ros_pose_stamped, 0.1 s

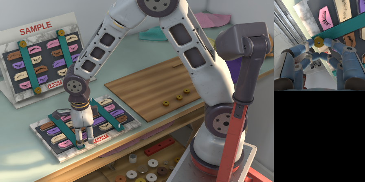R 705 144 46, -5 -4 -100, 65 -76 0, 19, tips 18 -18 146, 18 17 146, -18 6 143, -18 -6 143. Base. Camera 94 1056 1051, 34 -73 -59, -89 -46 5
pose: {position: {x: 0.7054, y: 0.1437, z: 0.0459}, orientation: {x: 0.938, y: 0.346, z: -0.032, w: 0.012}}
gripper: {position: 0.0192}
thumb: {thumb_x: 0.0182, thumb_y: -0.0182, thumb_z: 0.1460}
index: {index_x: 0.0184, index_y: 0.0171, index_z: 0.1464}
middle: {middle_x: -0.0184, middle_y: 0.0064, middle_z: 0.1426}
ring: {ring_x: -0.0184, ring_y: -0.0062, ring_z: 0.1426}
base: {forward: 0.0000, left: 0.0000, turn_left: 0.000}

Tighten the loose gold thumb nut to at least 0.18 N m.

pose: {position: {x: 0.7023, y: 0.1516, z: 0.0458}, orientation: {x: 0.995, y: 0.092, z: -0.035, w: 0.004}}
gripper: {position: 0.0045}
thumb: {thumb_x: 0.0184, thumb_y: -0.0087, thumb_z: 0.1427}
index: {index_x: 0.0184, index_y: 0.0022, index_z: 0.1410}
middle: {middle_x: -0.0184, middle_y: 0.0021, middle_z: 0.1408}
ring: {ring_x: -0.0184, ring_y: -0.0019, ring_z: 0.1409}
base: {forward: 0.0001, left: 0.0002, turn_left: 0.000}
